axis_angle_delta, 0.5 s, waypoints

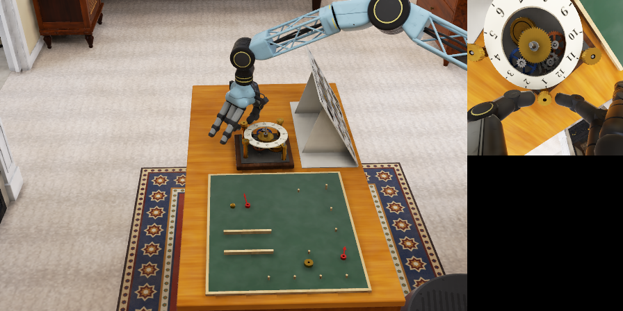R 917 -209 89, 0 0 -100, 56 83 0, 33, tips 0 -29 157, 30 125 157, 0 27 160, -30 122 159. Camera 600 1388 1205, 17 -78 -61, -98 -21 -1

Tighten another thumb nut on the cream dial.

position: 0.0 0.0 0.0; rotation: 0.00 -0.01 1.00 5.5; gripper: 2.4; thumb: 0.0 0.5 0.0; index: 0.0 0.0 0.0; middle: 0.0 -0.5 0.0; ring: 0.0 0.3 -0.3
